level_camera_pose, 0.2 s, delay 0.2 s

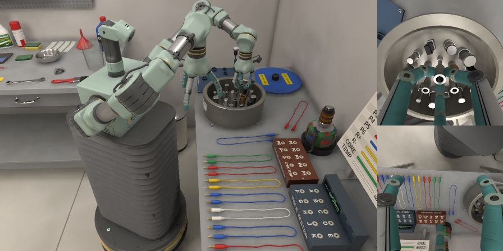R 15 544 853, 0 100 0, 45 0 89, 142, tips 0 -82 147, 71 41 147, -71 41 147. L 242 727 1205, 0 100 0, 87 0 -49, 17, tips 0 16 144, 14 -9 145, -14 -9 144. Base. Camera 1707, -2 63 78, 100 2 0
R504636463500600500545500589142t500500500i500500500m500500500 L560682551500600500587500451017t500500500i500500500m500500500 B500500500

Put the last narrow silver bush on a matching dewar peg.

L560683551501600501587500451002t500485492i483508491m519512487
